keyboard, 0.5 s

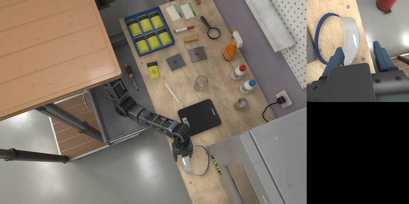R 148 1259 49, 10 89 -44, -97 -1 -26, 66. Camera 1527, 0 96 26, 100 0 0

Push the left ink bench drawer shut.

> a86 f22 w18 i3 q19 j4 x18
